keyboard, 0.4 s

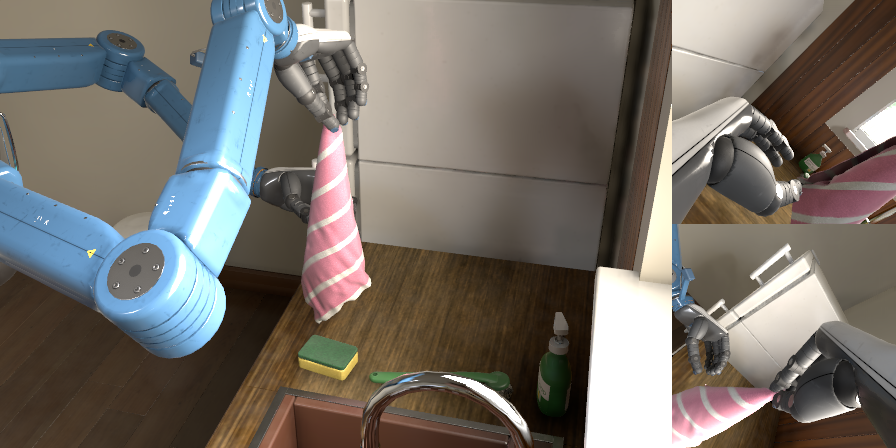R -32 550 1249, 36 93 4, 26 -14 95, 0, tips 18 59 177, 31 73 179, 5 72 178, -18 70 173, -39 73 155. L -46 815 1377, 38 14 -92, -92 -1 -38, 32, tips 21 -40 177, 30 -93 178, 6 -93 178, -18 -94 173, -39 -97 155. Camera 1001, -2 52 86, 100 4 0

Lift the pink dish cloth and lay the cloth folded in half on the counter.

L> x1
